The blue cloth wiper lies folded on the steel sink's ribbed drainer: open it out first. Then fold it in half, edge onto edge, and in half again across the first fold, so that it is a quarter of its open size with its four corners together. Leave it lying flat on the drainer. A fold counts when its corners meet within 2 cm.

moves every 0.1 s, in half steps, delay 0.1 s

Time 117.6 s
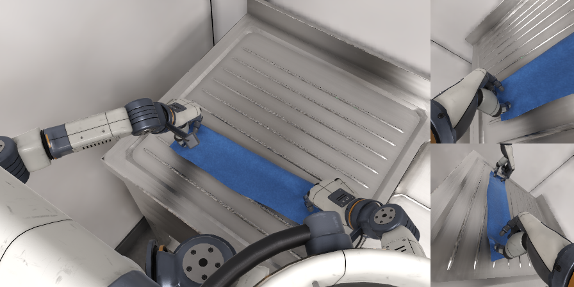C559 R541701324495599509444490582009t515529624i516564625m507543574r490540566l479539560e551621246 L474703377500600499445499416017t515476624i515431625m507456575r490460566l479461559e399647328

R500502500
R500506500
R501508502
R501508502
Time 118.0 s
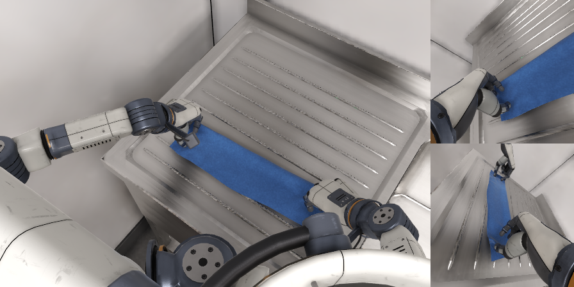C559 R541701324495599509444490582009t515529624i516564625m507543574r490540566l479539560e551622246 L474703377500600499445499416017t515476624i515431625m507456575r490460566l479461559e399647328

R500510500499500503500
R500510500
R500510500
R500500500 L500500500500500500500i500499500
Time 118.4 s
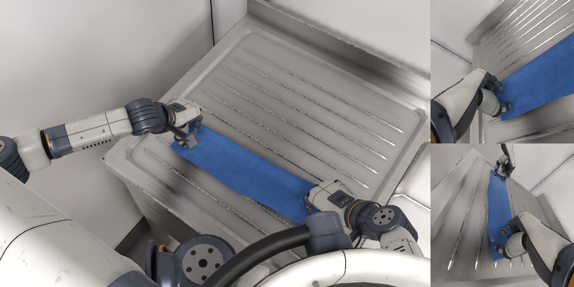C559 R541703324493599509444489582009t515529624i516564625m507543574r490540566l479539560e551623247 L474703377500600499445499416017t515476624i515431625m507456575r490460566l479461559e399647328

hold
hold
hold
hold
hold
